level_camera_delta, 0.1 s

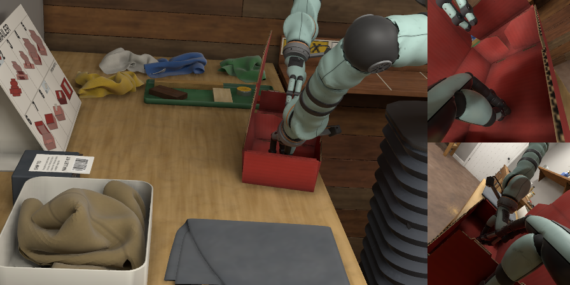R 227 529 1467, -5 98 -20, -20 -21 -96, 81, tips 10 -15 101, 18 81 105, 4 81 105. L 201 632 1349, 8 99 14, 44 9 -89, 0, tips 11 -41 102, 17 -38 104, 3 -39 102. Base. Camera 645, 3 40 92, 100 -7 0

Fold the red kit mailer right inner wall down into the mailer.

R499496505499500500500t499501501i500500500m500500500 L501505499500500499500t506479487i498516491m501507497 B500500500
